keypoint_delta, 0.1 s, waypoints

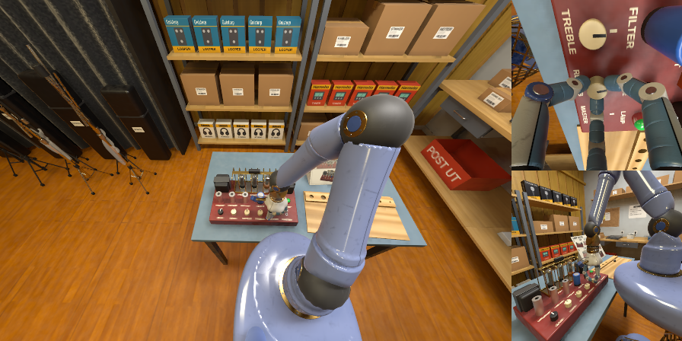R 81 717 320, 0 100 0, 58 0 82, 18, tips 0 -17 146, 15 9 146, -14 8 146. Base. Head 0 52. Camera 794, 0 79 61, 100 0 0

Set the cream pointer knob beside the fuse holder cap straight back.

R500500500507499512491499488t500514493i483489490m517489489 B500501500 E498500
